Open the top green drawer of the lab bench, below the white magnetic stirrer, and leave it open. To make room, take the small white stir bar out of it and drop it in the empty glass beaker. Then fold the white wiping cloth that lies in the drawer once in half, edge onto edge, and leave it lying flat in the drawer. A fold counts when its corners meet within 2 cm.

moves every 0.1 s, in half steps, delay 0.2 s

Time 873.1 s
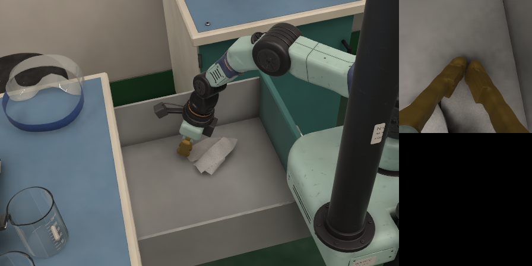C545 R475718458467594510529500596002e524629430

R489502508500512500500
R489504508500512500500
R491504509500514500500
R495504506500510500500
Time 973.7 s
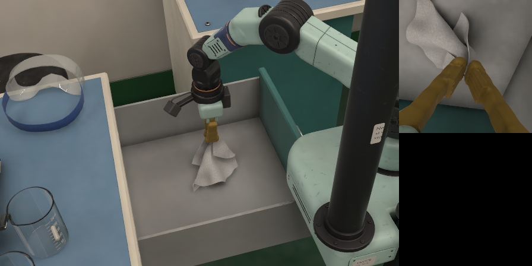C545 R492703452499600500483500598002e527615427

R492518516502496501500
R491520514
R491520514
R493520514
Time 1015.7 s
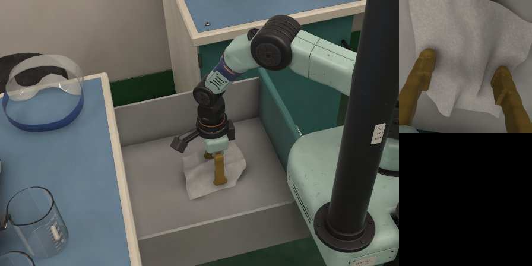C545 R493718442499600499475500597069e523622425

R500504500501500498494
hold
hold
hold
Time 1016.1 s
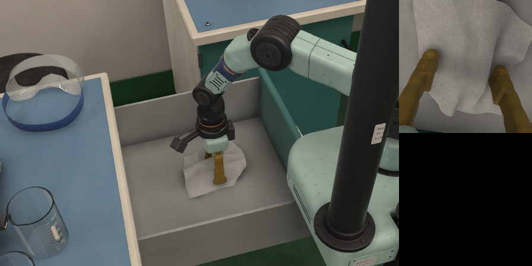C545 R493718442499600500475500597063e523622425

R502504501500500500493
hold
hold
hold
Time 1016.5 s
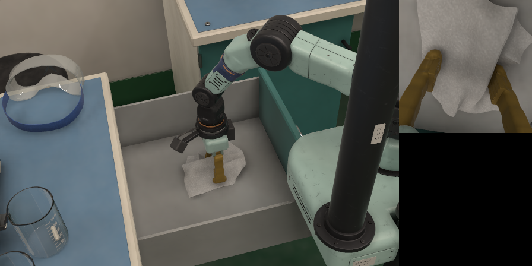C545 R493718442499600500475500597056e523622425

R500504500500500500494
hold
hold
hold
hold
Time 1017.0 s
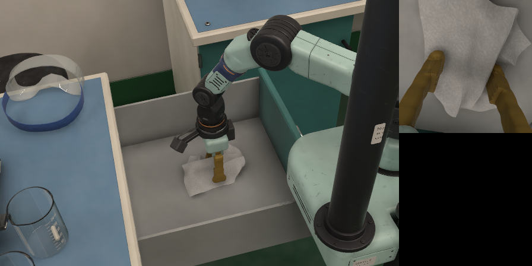C545 R493718442499600500475500597051e523622425

hold
hold
hold
R501504503500500500508
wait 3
R499502502
hold
R500504500500500500507
hold
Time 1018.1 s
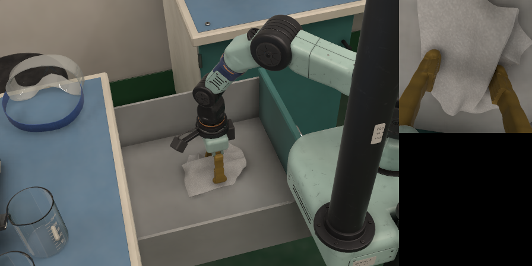C545 R493718442499600500475500597059e523622425

R502502501
hold
R499502502500500500507
hold
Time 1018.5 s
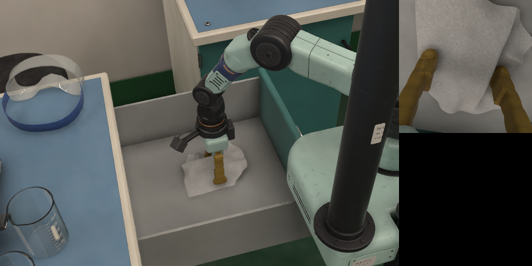C545 R493718442499600499475500597066e523622425

R501502503
hold
R500502500500500500507
R500504500
hold
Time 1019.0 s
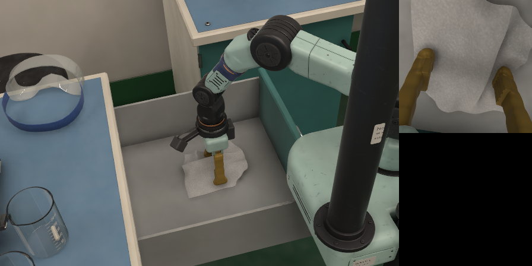C545 R493718443499600499475500597073e523622425

hold
R499502502500500500507
hold
hold
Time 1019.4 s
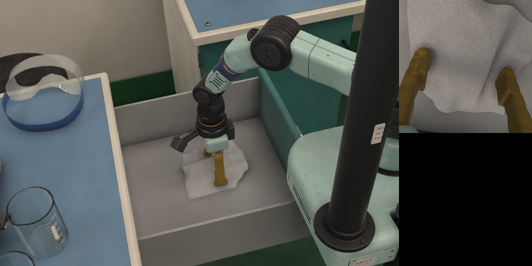C545 R493718443499600499475500597084e523622425

hold
R499502502502500501506
hold
R502502501
hold
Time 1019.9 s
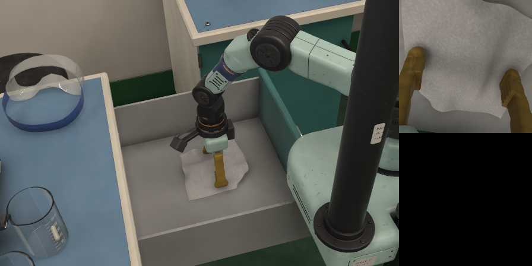C545 R493719443499600500475500597093e523622425

R500502500500502500507
R499502502
R499502502500500500500
hold
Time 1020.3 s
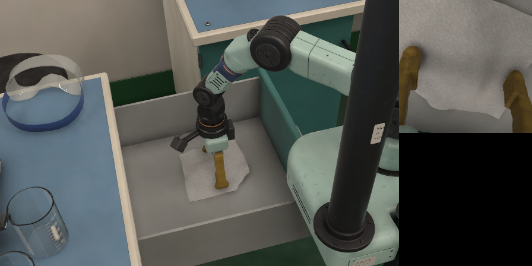C545 R493719443499600500476500597100e523622425

hold
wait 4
R500502504501498498500
R499502506
R498502510
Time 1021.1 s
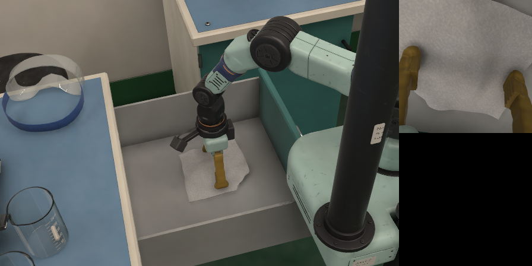C545 R493719443499600500475500597100e523623425

R498502514
R496502518
R496502522
R495502524
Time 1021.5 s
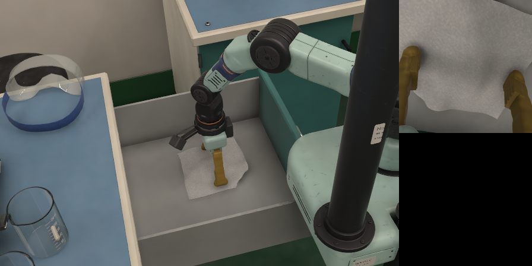C545 R492719446500600500475500597100e523624426

R495502524
R494502522
R495502520
R496502518
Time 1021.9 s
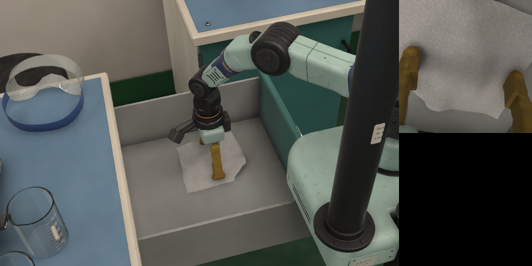C545 R491719450500600500475500597100e524627428

R498502514
R498502510
R498502508
hold
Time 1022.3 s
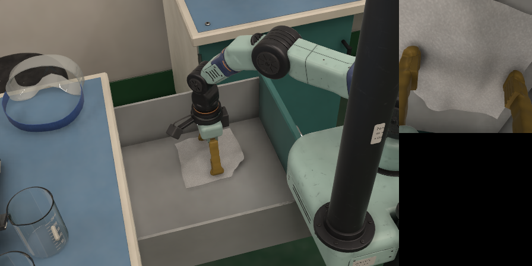C545 R491719453500600500475500597100e524630429

hold
R500504500
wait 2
R500496500500502500500
R501488503
R499482502
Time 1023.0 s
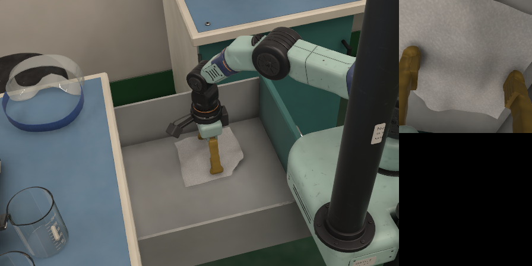C545 R490719454499600500475500597100e524631430

R500478500499500502475
R498480499
R500484500500500500460
R500490500501500498460
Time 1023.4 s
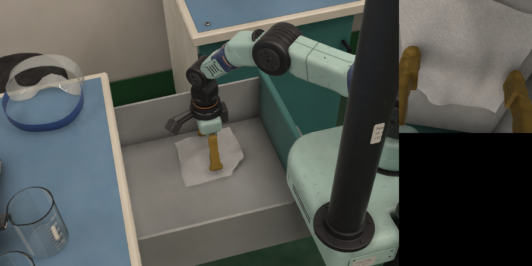C545 R490716454499600499475500597100e525628430

R500496500500500500460
R500500500500500500460
R502502501500500500469
R502506501
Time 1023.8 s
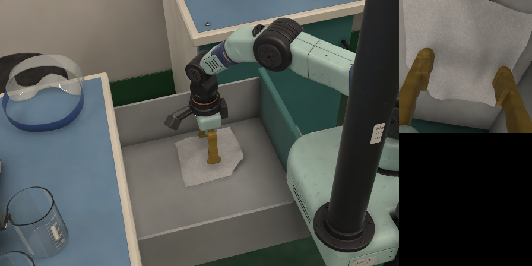C545 R490713454499600500475500597061e525626429

R500508500
R500506500
R501504498
hold
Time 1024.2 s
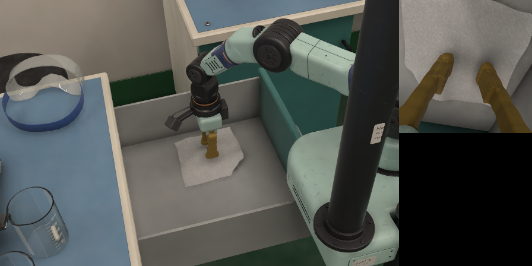C545 R490714454499600500475500597030e525627430

hold
hold
R500502500
R500504500
R500508500
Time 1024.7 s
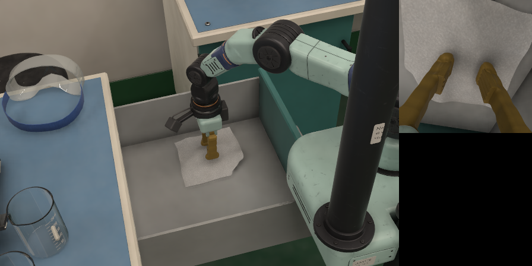C545 R490715454499600500475500597030e525627429

R501508498
R501508498
R500506496
R499504497
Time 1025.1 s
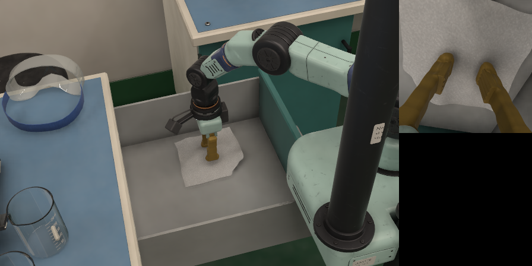C545 R490716454499600500475500597030e525628429

R501502498
R502502501
R502504501
R500504500
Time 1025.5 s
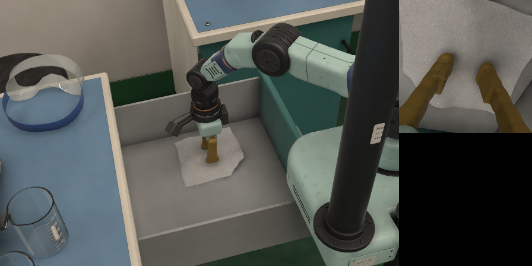C545 R490717453499600500475500597030e524629429

R500502500
R500502500
hold
R500504500
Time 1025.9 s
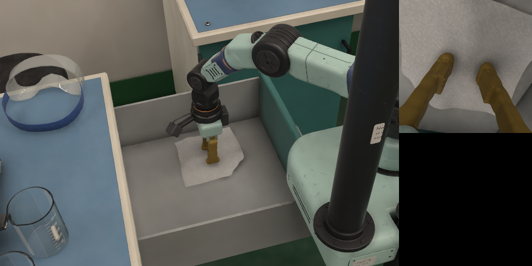C545 R491718453499600499475500597030e524629429

hold
R500500500
hold
hold
hold
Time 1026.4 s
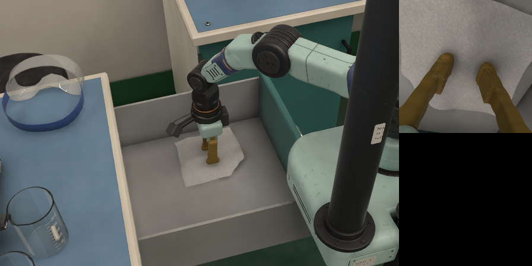C545 R491718453499600500475500597030e524630429

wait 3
R500502500500498500500
R497502501
R497504501
hold
hold
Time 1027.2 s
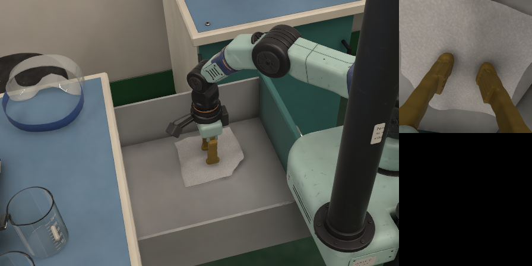C545 R490718453499600500475500597030e524630429

R500504500500500500495
hold
hold
R500506500
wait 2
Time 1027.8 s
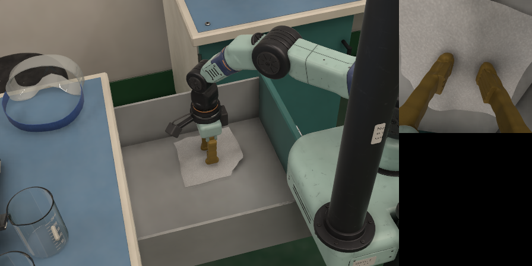C545 R490718454499600500475500597030e524630429

R500504500
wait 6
R502506501
hold
hold
R500504500
hold
hold
hold
R501506498
hold
hold
R502504501
hold
